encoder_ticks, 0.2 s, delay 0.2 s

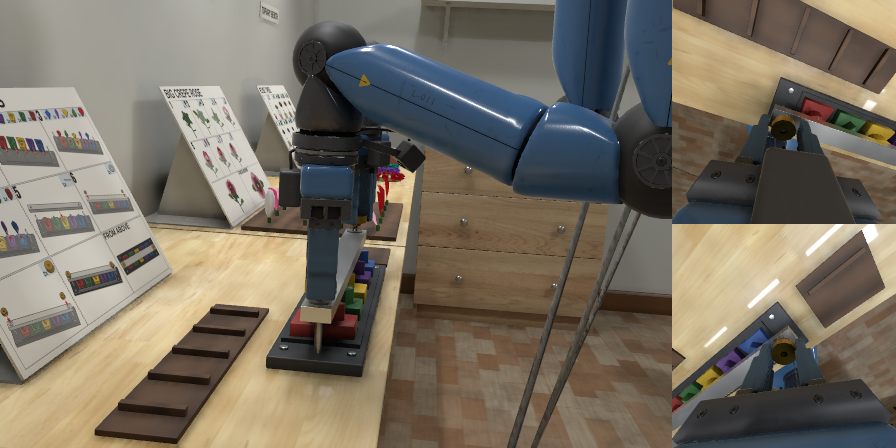R joints 13 -10 119 0 -109 -165, 359 -279 816, 0 0 -100, -47 -88 0, 32. L joints -22 -7 116 0 -108 32, 360 101 811, 0 0 -100, 17 -98 0, 42. Torso joints 669. Camera 264 846 1016, 11 -98 -19, -99 -12 5
2193,1936,3404,2048,804,176,32,1795,1963,3367,2048,814,2415,42,669

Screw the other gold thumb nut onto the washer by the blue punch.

2194,1936,3398,2050,809,175,29,1795,1963,3368,2048,814,2414,42,669
